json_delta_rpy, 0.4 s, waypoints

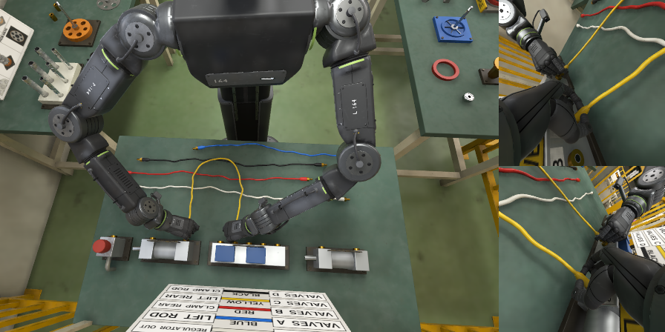R 442 -226 38, 24 -3 -97, 12 99 0, 2, tips 16 29 90, 16 50 92, 5 38 53, -9 36 47, -18 35 43. L 461 -63 37, 24 -2 -97, 10 100 1, 2, tips 16 -28 90, 16 -49 91, 5 -38 53, -9 -36 48, -19 -35 43. Base. Camera 546 -10 950, -34 1 -94, 5 100 -1

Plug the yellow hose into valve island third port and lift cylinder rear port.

{"right": {"position": {"x": 8.0, "y": -0.4, "z": 4.0}, "rotation": {"roll": -1.7, "pitch": -11.9, "yaw": 3.2}, "grip": 0.00, "thumb": {"thumb_x": 2.0, "thumb_y": 22.8, "thumb_z": -16.1}, "index": {"index_x": 4.6, "index_y": -22.5, "index_z": -17.0}, "middle": {"middle_x": 0.0, "middle_y": 0.0, "middle_z": 0.1}, "ring": {"ring_x": 0.6, "ring_y": -1.5, "ring_z": 0.5}, "little": {"little_x": 0.6, "little_y": -0.9, "little_z": -0.1}}, "left": {"position": {"x": 8.0, "y": -0.4, "z": 6.0}, "rotation": {"roll": -1.4, "pitch": -12.7, "yaw": -3.3}, "grip": 0.00, "thumb": {"thumb_x": 2.1, "thumb_y": -22.3, "thumb_z": -14.6}, "index": {"index_x": 4.3, "index_y": 22.1, "index_z": -18.0}, "middle": {"middle_x": 0.0, "middle_y": 0.5, "middle_z": -0.2}, "ring": {"ring_x": 0.0, "ring_y": -1.0, "ring_z": -1.1}, "little": {"little_x": 0.5, "little_y": 0.0, "little_z": -0.8}}, "base": {"forward": 0.4, "left": 0.0, "turn_left": 0.0}}
